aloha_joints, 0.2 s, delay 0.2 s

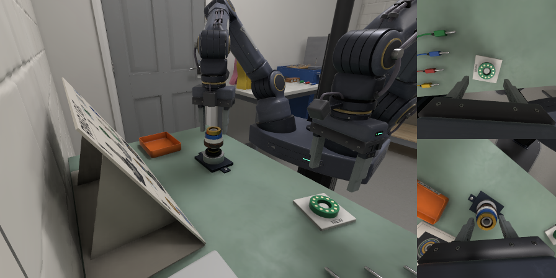R joints 5 33 33 95 -37 71 12, 463 -118 993, 0 0 -100, -49 87 0, 56. L joints -10 22 -3 102 -22 61 -2, 442 203 983, -1 0 -100, -35 -94 0, 79. Torso joints 505. Base. Camera 875 302 1223, -62 -67 -41, -73 68 0
[-0.174, 0.376, -0.053, 1.777, -0.377, 1.070, -0.030, 0.72, 0.090, 0.569, 0.576, 1.651, -0.652, 1.246, 0.213, 0.51, 0.505, 0.000, 0.000, 0.000]

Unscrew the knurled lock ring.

[-0.174, 0.376, -0.053, 1.777, -0.377, 1.070, -0.030, 0.72, 0.089, 0.569, 0.576, 1.649, -0.651, 1.248, 0.212, 0.40, 0.505, 0.000, 0.000, 0.000]
